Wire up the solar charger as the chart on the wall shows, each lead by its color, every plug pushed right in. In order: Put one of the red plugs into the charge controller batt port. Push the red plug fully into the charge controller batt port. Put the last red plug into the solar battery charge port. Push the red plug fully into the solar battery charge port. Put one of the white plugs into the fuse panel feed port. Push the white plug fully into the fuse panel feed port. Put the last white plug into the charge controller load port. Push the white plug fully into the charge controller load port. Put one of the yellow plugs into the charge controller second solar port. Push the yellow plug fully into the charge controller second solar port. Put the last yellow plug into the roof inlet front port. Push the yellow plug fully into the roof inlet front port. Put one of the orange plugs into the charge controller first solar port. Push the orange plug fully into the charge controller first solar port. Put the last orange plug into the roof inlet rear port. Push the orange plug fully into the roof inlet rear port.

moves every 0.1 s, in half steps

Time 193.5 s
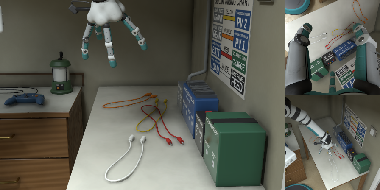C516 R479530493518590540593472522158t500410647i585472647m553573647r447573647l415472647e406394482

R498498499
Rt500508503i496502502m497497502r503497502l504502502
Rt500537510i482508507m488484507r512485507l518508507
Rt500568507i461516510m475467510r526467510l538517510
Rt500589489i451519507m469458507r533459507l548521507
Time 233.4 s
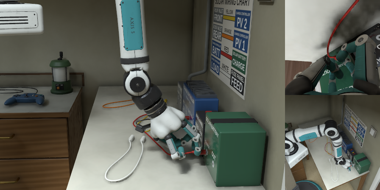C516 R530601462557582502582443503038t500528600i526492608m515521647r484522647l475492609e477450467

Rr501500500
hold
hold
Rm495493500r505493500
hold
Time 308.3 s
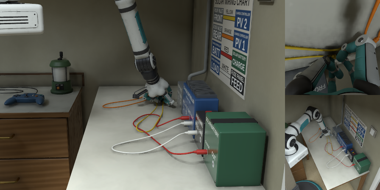C516 R524610608533582547547442567026t500528600i526492608m513514647r489511645l475492609e466468549

R497494497
R496484495
R499466490500502500500
R497452482500506500500
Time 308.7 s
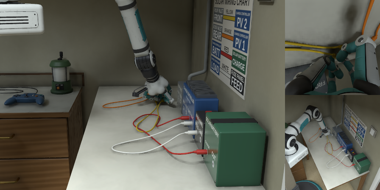C516 R523607607534582547548443567024t500528600i526492608m513515647r490508644l475492609e465465548

R492442465500514500500
R486438448500522500500
R479442429500530500500
R472452414500538500500
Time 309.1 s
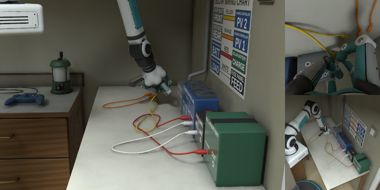C516 R521594596540582541557442558024t500528600i526492608m513515647r491507643l475492609e463449546

R470464400500544500500
R472474394500546500500
R483484388500548500500
R494492389498550501500
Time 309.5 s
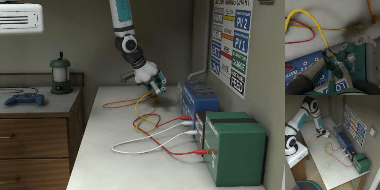C516 R516588574551582526573442536024t500528600i526492608m513515647r491507643l475492609e462439541

R509500393498548501500
R522506399499546498500
R530508414499538498500
R532506432500530500500
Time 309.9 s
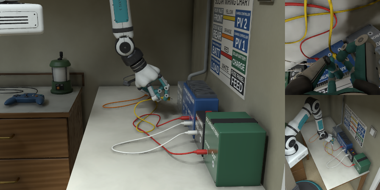C516 R520589552557582508581442511024t500528600i526492608m513515647r491507643l475492609e465439536

R528504454500520500500
R521504473498510501500
R513502488
R503498495499502498500
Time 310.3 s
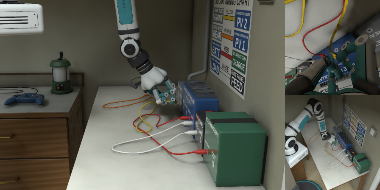C516 R525590546557582502582443503024t500528600i526492608m513515647r491507643l475492609e468440533

R499498498
hold
hold
R495504497
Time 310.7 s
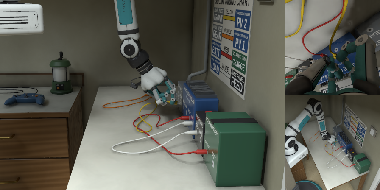C516 R525590546558582502582442503024t500528600i526492608m513515647r491507643l475492609e468440533

R489514497
R479530498
R472544498
R470554497
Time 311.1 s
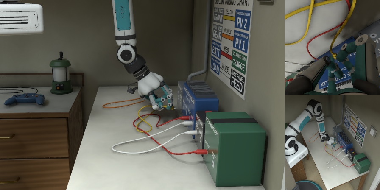C516 R521597546558582501582442503024t500528600i526492608m513516647r491507643l475492609e469445535

R472554496
R478546496
R485538498
R493528498
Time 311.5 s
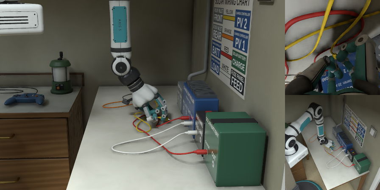C516 R517607545558582501581442503024t500528600i526492608m513516647r491507643l475492609e470455538

R497518497501498502500
R499508496
R499500498
hold
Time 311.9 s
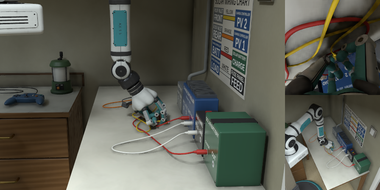C516 R516610545557582502582443503024t500528600i526492608m513516647r491507643l475492609e471457538

hold
hold
Rm505507500r495507500
hold
Rm505506499
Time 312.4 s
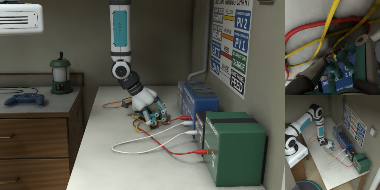C516 R516610545557582502582443503030t500528600i526492608m516520647r489510642l475492609e471457538

R499498498m504504500r496507499
Rm501501500r496508500
Rm499500500r495510503
Rr497507504
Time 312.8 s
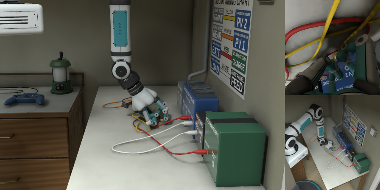C516 R516610545557582502582443503039t500528600i526492608m518523647r484519643l475492609e471457538

hold
Rr500501502
hold
Rr501500501
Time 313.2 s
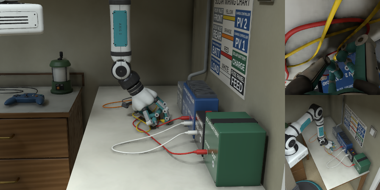C516 R516610545557582502582443503042t500528600i526492608m517523647r482523646l475492609e471457538

hold
hold
hold
hold
R501498496
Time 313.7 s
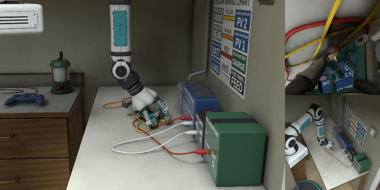C516 R516610545557582502582443503041t500528600i526492608m517523647r483523647l475492609e471457538

hold
hold
hold
R502490499502506499500
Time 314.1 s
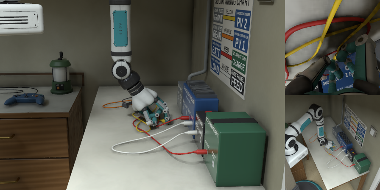C516 R516610545557582502582443503041t500528600i526492608m517523647r483523647l475492609e471457538

R506480498502514499500
R510464499500526500500
R515452500498536501500
R517446501500540500500
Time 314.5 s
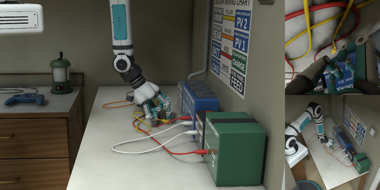C516 R519603545557582492581443489041t500528600i526492608m517523647r483523647l475492609e468451540

R516448499500540500500
R512458498500530500500
R508472500500520500500
hold
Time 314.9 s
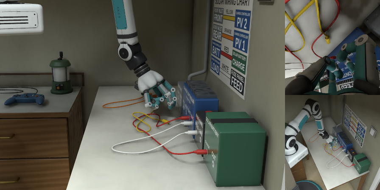C516 R521594545554582480577443470041t500528600i526492608m517523647r483523647l475492609e465445542

hold
R499498496
hold
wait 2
R496508501500510500500
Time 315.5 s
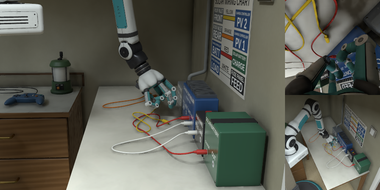C516 R522594545553582479576443470041t500528600i526492608m517523647r483523647l475492609e465445542

R492516509500518500500
R489526514498526501500
R487532519500534500500
R485538519500538500500
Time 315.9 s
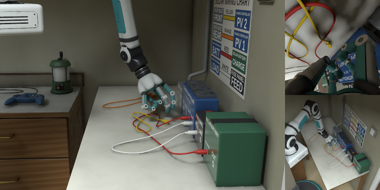C516 R520600548548582469569443456041t500528600i526492608m517523647r483523647l475492609e463452547

R487538519500536500500
R489536512500528500500
R492532507500520500500
R496526501
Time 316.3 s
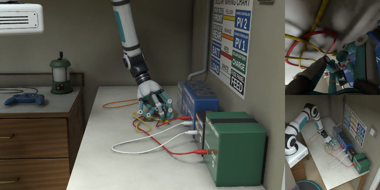C516 R517608551541582459558442442041t500528600i526492608m517523647r483523647l475492609e463462551

R499516498
R499506498
hold
hold
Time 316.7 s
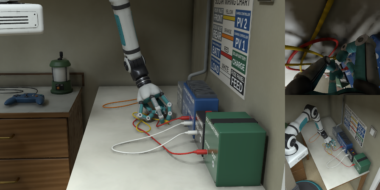C516 R517610551540582459557442442041t500528600i526492608m517523647r483523647l475492609e463465552

R499498498
Rm494493500r505494501
hold
Rm494493499r505492500
Rr504495499
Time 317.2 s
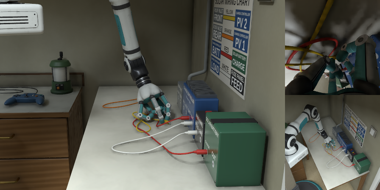C516 R517610551540582459557442442032t500528600i526492608m513517647r486517648l475492609e463465552

Rm495494498r506492497
Rm494493498r508491495
R499500498m492493497r510491494
Rm491495497r511492493
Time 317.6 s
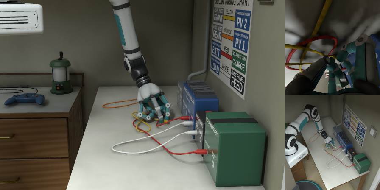C516 R517610551540582459557442442027t500528600i526492608m512513647r488513647l475492609e463464552

Rm490496495r513494493
Rm489498495r514496493
hold
hold
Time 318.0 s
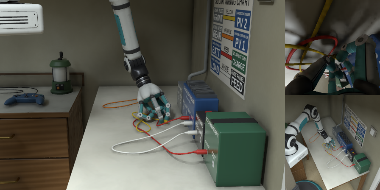C516 R517610551540582459557442442026t500528600i526492608m512514647r489512646l475492609e463464552

R498494499
R499486498
R499472496502498499500
R499456496502496499500
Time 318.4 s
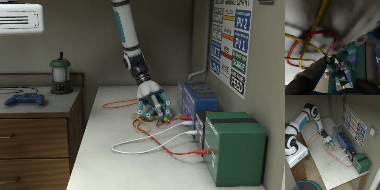C516 R517606551541582460558443442026t500528600i526492608m513513647r489512645l475492609e462461551

R498442494500488500500
R498436492500478500500
R497438489500466500500
R493444485500458500500
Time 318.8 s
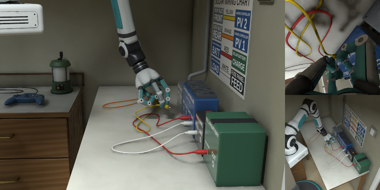C516 R517593550548582469568443455026t500528600i526492608m513513647r489512645l475492609e461448548

R493460483500454500500
R497474484500450500500
R506488484500448500500
R516498485500448500500
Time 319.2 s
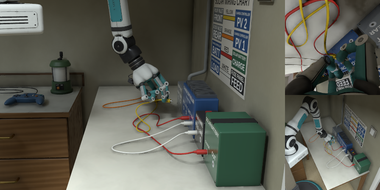C516 R517589547556582488580443483026t500528600i526492608m513513647r489512645l475492609e461439542

R524504484500456500500
R530506489500466500500
R529506493502476499500
R525504494502486499500
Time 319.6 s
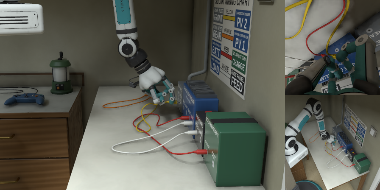C516 R524590546557582501582443501026t500528600i526492608m513513647r489512645l475492609e467440534

R515500495500494500500
hold
hold
hold
hold
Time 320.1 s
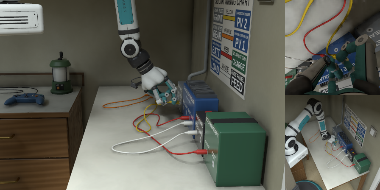C516 R525590546557582502582443503026t500528600i526492608m513513647r489512645l475492609e468440533

R499512498502496499500
R501526496502492499500
R504538493500490500500
R507542494500488500500
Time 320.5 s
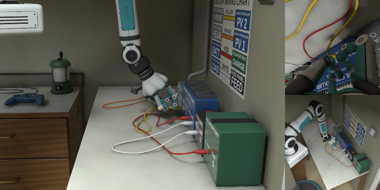C516 R526597545557582505582443507026t500528600i526492608m513513647r489512645l475492609e470445532

R511532495
R516514497500496500500
R518502499
R516498497
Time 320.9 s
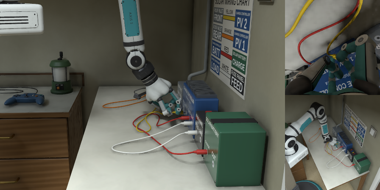C516 R529600545557582507581443510026t500528600i526492608m513513647r489512645l475492609e473449531

R516496497
R514496498
R512496498
R510498499
